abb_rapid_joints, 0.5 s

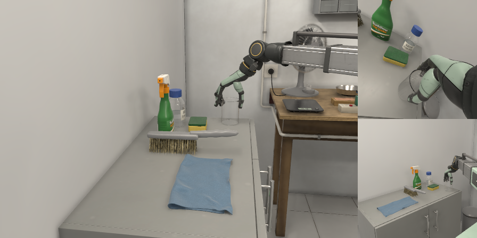R joints 39 91 131 131 17 -58 -29, 675 -431 77, 0 0 -100, 97 -26 0, 72, tips 15 6 124, 20 101 126, 4 86 126, -13 82 121. Torso joints 558. Camera 638 828 412, 18 -94 -30, -98 -18 -3
MoveAbsJ [38.9,91.1,131.3,131.3,16.5,-57.6,-28.7], vmax, fine, tool0;
g_MoveTo 72.5;
Set_thumb [15.0,5.8,124.4];
Set_index [20.5,100.7,125.8];
Set_middle [4.3,85.8,125.6];
Set_ring [-12.5,82.4,121.5];
Set_torso [557.9];

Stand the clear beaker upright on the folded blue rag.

MoveAbsJ [38.9,92.6,131.4,131.5,16.2,-59.1,-28.2], vmax, fine, tool0;
g_MoveTo 51.4;
Set_thumb [15.3,22.6,123.5];
Set_index [20.4,93.6,127.1];
Set_middle [4.2,79.9,124.2];
Set_ring [-12.5,88.7,121.3];
